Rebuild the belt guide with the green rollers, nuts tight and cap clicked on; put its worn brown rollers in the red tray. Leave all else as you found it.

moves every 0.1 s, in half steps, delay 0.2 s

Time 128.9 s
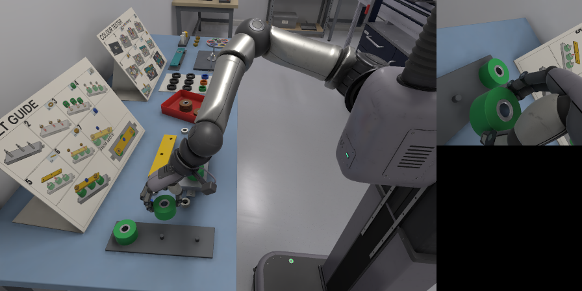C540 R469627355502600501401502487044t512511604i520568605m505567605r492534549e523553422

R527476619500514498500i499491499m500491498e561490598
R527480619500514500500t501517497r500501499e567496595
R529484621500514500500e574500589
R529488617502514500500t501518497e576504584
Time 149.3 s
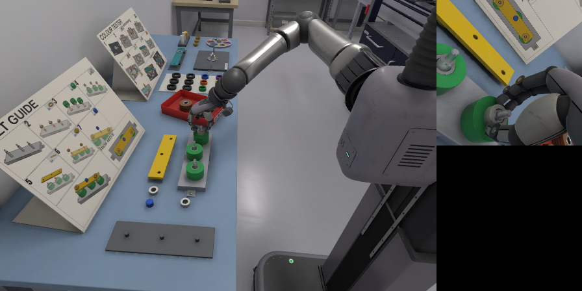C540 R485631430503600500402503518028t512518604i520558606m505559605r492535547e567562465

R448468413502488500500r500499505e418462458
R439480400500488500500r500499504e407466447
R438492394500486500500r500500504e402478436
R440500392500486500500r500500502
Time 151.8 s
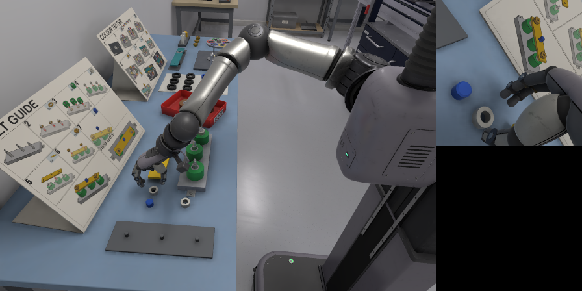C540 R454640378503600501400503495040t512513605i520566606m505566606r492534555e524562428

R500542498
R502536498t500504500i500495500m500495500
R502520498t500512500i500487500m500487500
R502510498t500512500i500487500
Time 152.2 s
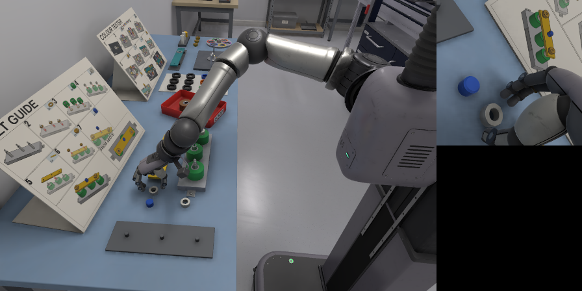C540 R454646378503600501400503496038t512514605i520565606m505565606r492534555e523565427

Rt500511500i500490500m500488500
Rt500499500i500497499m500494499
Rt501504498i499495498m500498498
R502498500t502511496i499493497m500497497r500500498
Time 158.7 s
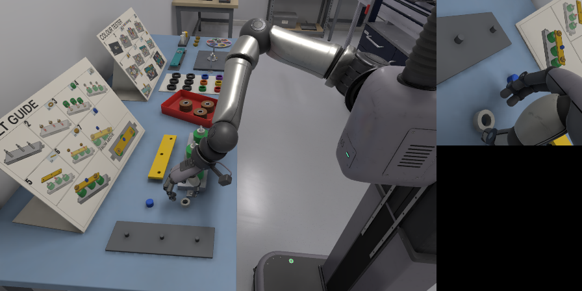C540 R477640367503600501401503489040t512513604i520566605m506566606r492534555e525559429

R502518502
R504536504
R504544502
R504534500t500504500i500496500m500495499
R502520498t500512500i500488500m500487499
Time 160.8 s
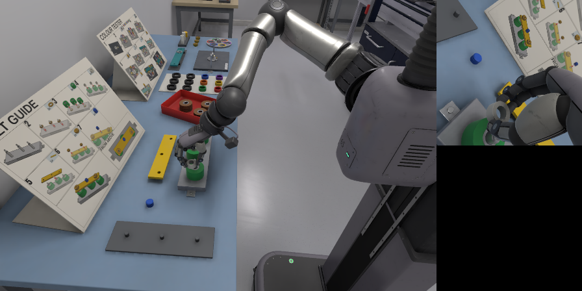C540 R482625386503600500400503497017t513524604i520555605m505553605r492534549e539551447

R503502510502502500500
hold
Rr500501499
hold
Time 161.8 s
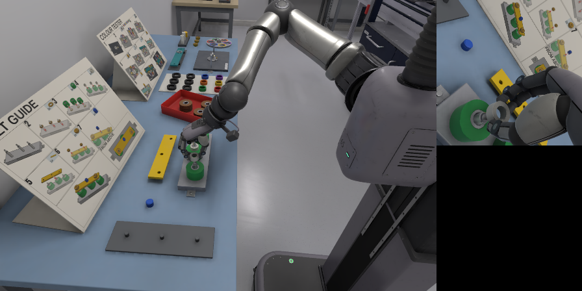C540 R483626391503600501400503499017t513524604i520555605m505553605r492536546e542552449

R502528496
R502526496
R500522498
R500516498
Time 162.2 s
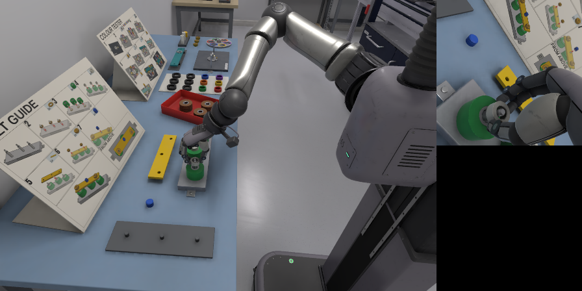C540 R483631390503600501400503499017t513524604i520555605m505553605r492536546e540554448

R500512498
hold
Rt500514496
hold
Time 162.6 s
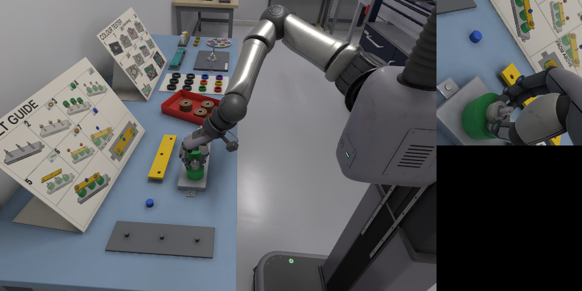C540 R483634390503600501400503499017t513524604i520555605m505553605r492536546e539556448

hold
Rt500507498i499496499m500497499
R502498498t501500500i500501500m500499500
Rt501498500i500502500m500501500
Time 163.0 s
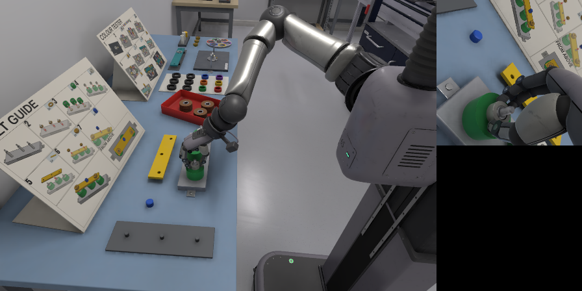C540 R483634390503600501400503499018t512524604i520555605m505553605r492536546e539556448

R502494498t501498500i500503500m500503500
R502478498t500497500i500504500m500504500
R498458500t500493500i500507500m500509500r500499502
R485440511500502500500t500492500i500507500m500509500r500499504
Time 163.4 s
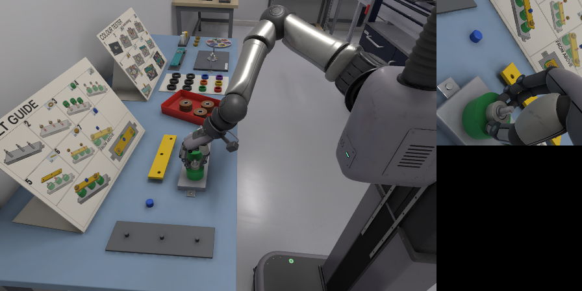C540 R483633390503600501400503499024t513521604i520558605m505556605r492536546e540555448

R468438523500504500500t500497500i500502500m500504500r500499504e521476510
R444460543500506500500t500492500i500508500m500509500r500499505e515492509
R424490559500508500500t500488500i500512500m500512500r500499505e502508504
R411518568500510500500i500512500e488518497
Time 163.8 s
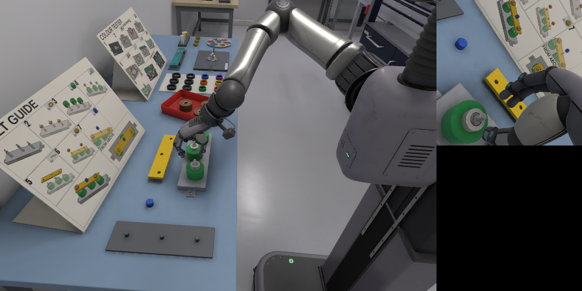C540 R478624394503600501400503501038t512514604i520564605m505565605r492534551e543551450

R411536568500510500500
R420548563500508500500r500500501
R435554554502508502500
R454552540
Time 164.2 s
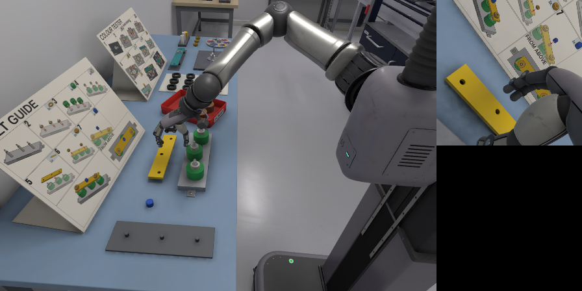C540 R463629406504600500400504506060t512503604i520576605m505575605r492534555e540555448

R471546525
R487528511
hold
hold
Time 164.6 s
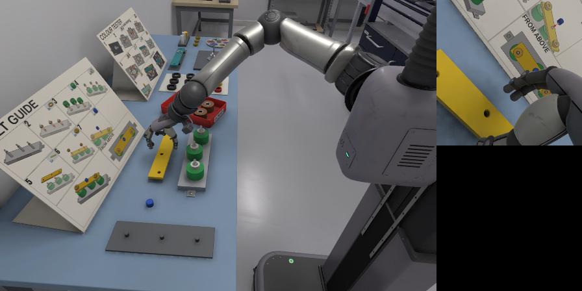C540 R457637412503600501400503509060t512503604i520576605m505576605r492534555e537559446

hold
hold
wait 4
R502518496
R502536496
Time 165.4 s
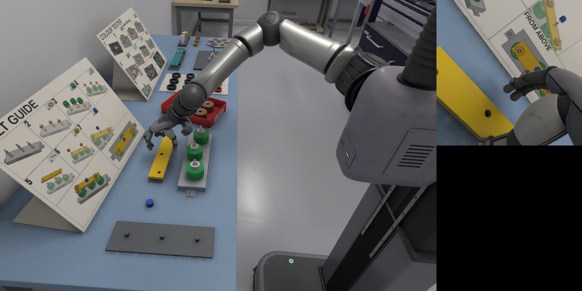C540 R457637412503600501400503509060t512503604i520576605m505576605r492534555e537559446

R502542496
R500534496t500505500i500496500m500496500
R500520498t500513500i500488500m500488500
R502510498500500500500t500513500i500488500m500488500
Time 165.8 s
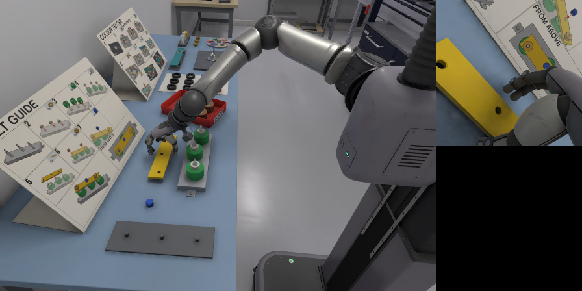C540 R457643412503600501400503509059t512504604i520575605m505575605r492534555e535562445

Rt500507500i500493500m500492500
Rt500505500i500499500m500498500
Rt501513498i499495499m500495498r500500498
R502496498t502522495i499491498m500491497
R502484498r500500497
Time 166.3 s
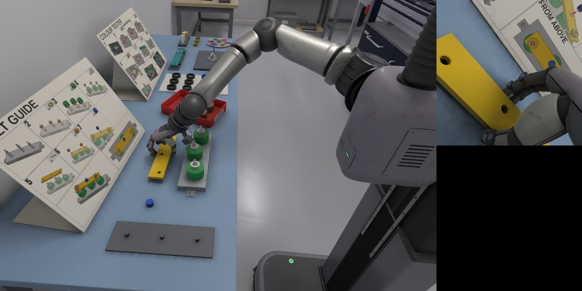C540 R457645412503600501400503509040t512513605i520566605m505566605r492534555e535563445

R502468498t502522495i499488498m500488497e511488509
R506444499t501521495r500500498e517480514
R514426497r500500498
R535416495r500500498
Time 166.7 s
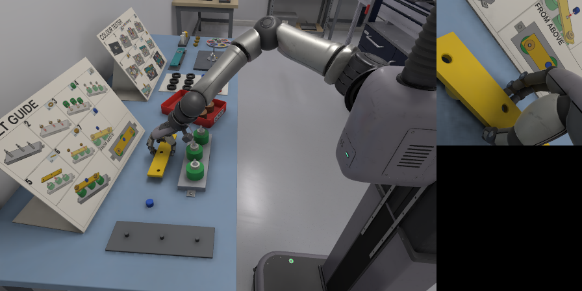C540 R457641412503600501400503509039t513514604i520566605m506566605r492534552e536561446

R557420495500498500500
R581434496r500500498
R595450495
R595470493500498498500
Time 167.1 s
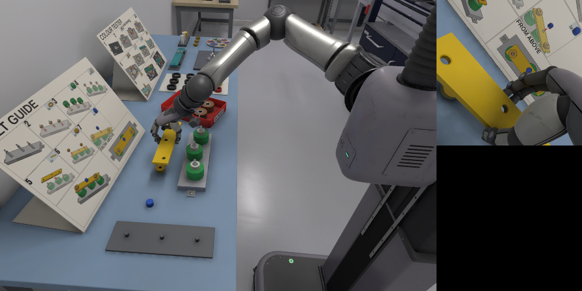C540 R467626412503600501400502508038t513514604i520565605m506565605r492534549e544555452

R587488494500496498500r500501499
R565502494
R545510494
R522508496
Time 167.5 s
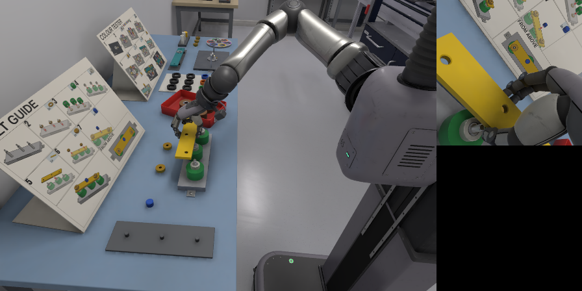C540 R480624411503600501400503506038t513514604i520565605m506565605r492535548e554554458

Rm499489497r499501499
hold
hold
R500502496500500498500e496508500
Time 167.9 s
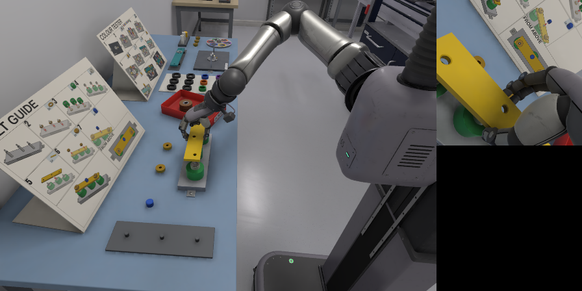C540 R483626411503600501400503506038t513514604i520565605m505565605r491536547e555555459

R500504496502500496500
R500510496
R500514496
R500518498
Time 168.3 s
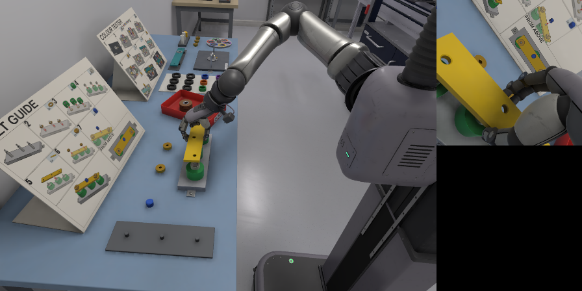C540 R483627410505600501400505506038t513514604i520565605m505565605r491536547e554555459

R500520498
R502518498
R502514498
R500508498
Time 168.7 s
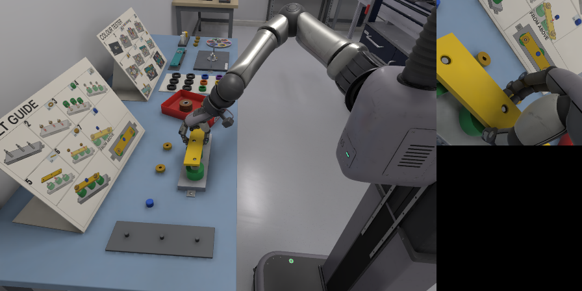C540 R483630410505600502400505506038t513514604i520565605m505565605r491536547e553557458

hold
hold
hold
R502498498t501516497i500492499m500491498
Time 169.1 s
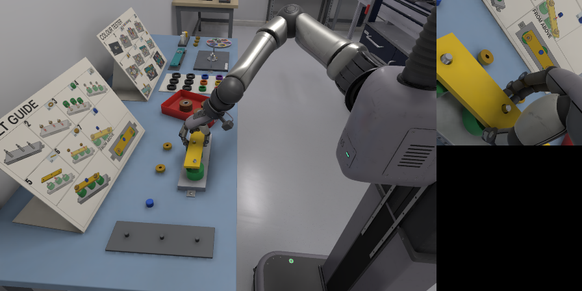C540 R483632410505600502400505506039t513514604i520565605m505566605r491536547e552557458

R504496498t500506500i500497500m500497500
Rt500499500i500501500m500501500
R502494498t500498500i500502500m500502500
R502480498t500497500i500503500m500503500
R498462496t500496500i500504500m500504500
R479452488t500490500i500509500m500509500r500499504
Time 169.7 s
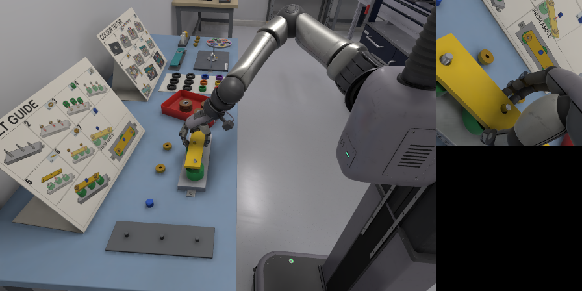C540 R483631410505600502400505506044t512511605i520568605m505568605r491536547e553557458

R456456480500498500500t500501500i499500500m500500499r501498508
R431478467500498502500t500509499i499495500m500495499
R415502460t500502500i500497500m500497500
R411530459498498502500t500501500i500499500m500499501r500500502
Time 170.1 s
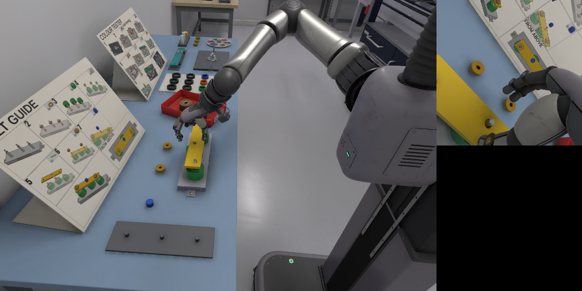C540 R477624408505600501400505505048t512510605i519570605m505570605r492534554e549552455

R411544461498498502500t501508499i500495500m500495500r500500499e427526443
R423556469t500501500i500497500m500497500r500500501
R434560474500498504500t500506499i500496500m500496499r500500499
R457556484t500496500i500501500m500501500r500500501
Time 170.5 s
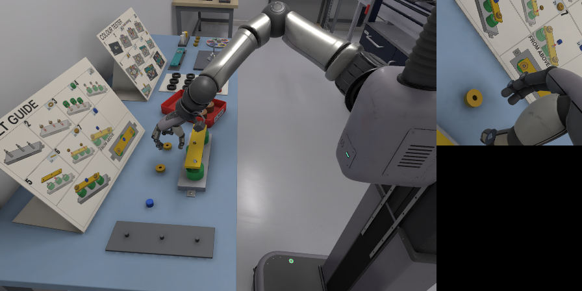C540 R461630401505600501400504504038t513516604i520566605m505566605r492534555e536555445

R479546492t500497500
R494530497
hold
hold
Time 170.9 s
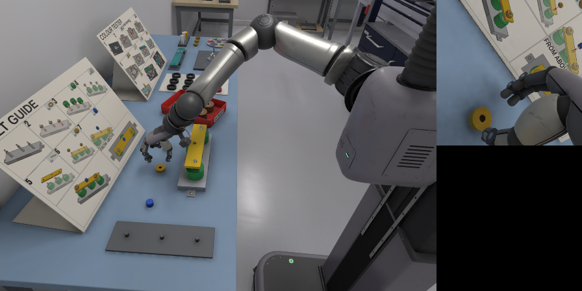C540 R456639399503600501400503504041t513513604i520567605m505567605r492534555e531560440

hold
R504516496
R504532496
R504540496
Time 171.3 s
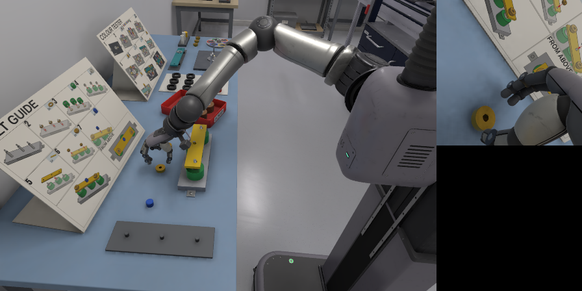C540 R456640399503600501400503504042t513512604i520567605m505567605r492534556e531561440

R502534498t500505500i500496500m500496500
R502520498t500512500i500488500m500488500
R502510500t500512500i500488500
Rt500506500i500494500m500494500
